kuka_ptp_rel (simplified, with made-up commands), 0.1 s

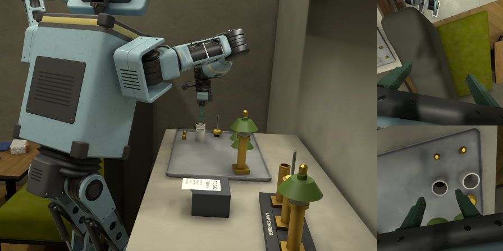R joints 126 34 -126 99 -78 62 -62, 493 -197 938, 0 1 -100, 87 50 0, 61. L joints 4 139 37 119 138 -79 47, 353 249 1213, 0 0 -100, 0 100 0, 110. Torso joints 470. Base. Camera -955 -1035 1382, 81 51 -28, 54 -84 4

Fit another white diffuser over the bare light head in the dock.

R: PTP_REL {A1 -2.20, A2 0.12, A3 1.09, A4 -0.54, A5 -1.74, A6 0.19, A7 0.47}
R: GRIP(56.8)
L: PTP_REL {A1 -0.26, A2 0.07, A3 -0.06, A4 0.03, A5 -0.06, A6 0.18, A7 0.01}
SET_torso({t1 0.8})
